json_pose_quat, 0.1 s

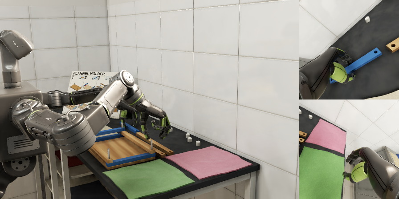R 412 -380 178, 0 0 -100, 94 -34 0, 32, tips 15 24 124, 24 70 125, 7 71 125, -10 40 66, -21 39 59. L 623 270 18, 0 0 -100, -100 3 0, 32, tips 16 -24 124, 24 -70 126, 7 -70 125, -10 -41 66, -21 -39 60. Base. Camera -142 -1356 549, 47 86 -21, 87 -49 -3
{"right": {"position": [0.412, -0.380, 0.178], "rotation": [0.000, -0.820, -0.573, -0.002], "gripper": 0.032, "thumb": [0.015, 0.024, 0.124], "index": [0.024, 0.070, 0.125], "middle": [0.007, 0.071, 0.125], "ring": [-0.010, 0.040, 0.066], "little": [-0.021, 0.039, 0.059]}, "left": {"position": [0.623, 0.270, 0.018], "rotation": [0.002, 0.697, -0.718, -0.001], "gripper": 0.032, "thumb": [0.016, -0.024, 0.124], "index": [0.024, -0.070, 0.126], "middle": [0.007, -0.070, 0.125], "ring": [-0.010, -0.041, 0.066], "little": [-0.021, -0.039, 0.060]}, "base": [0.000, 0.000, 0.000]}

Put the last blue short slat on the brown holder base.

{"right": {"index": [0.024, 0.071, 0.125], "ring": [-0.010, 0.041, 0.065], "little": [-0.021, 0.039, 0.060]}, "left": {"position": [0.623, 0.270, 0.015], "rotation": [0.002, 0.696, -0.718, -0.001], "thumb": [0.016, -0.023, 0.124], "middle": [0.007, -0.071, 0.125], "ring": [-0.010, -0.040, 0.065]}}
